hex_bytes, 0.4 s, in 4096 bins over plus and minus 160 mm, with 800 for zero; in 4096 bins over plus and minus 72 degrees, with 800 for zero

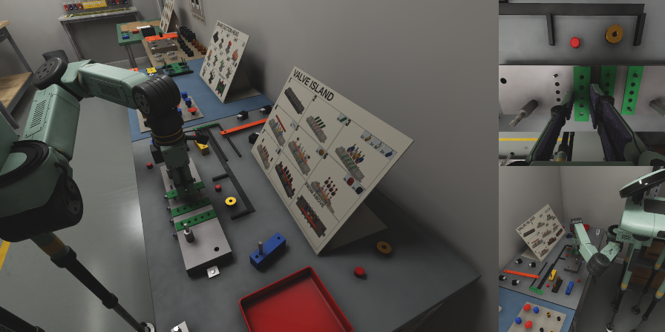R -195 448 469, 0 100 0, 40 0 -92, 25. Base. Camera 517, -4 64 77, 100 6 0

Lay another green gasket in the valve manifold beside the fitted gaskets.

7F08058868077FD7F8D1A800800800
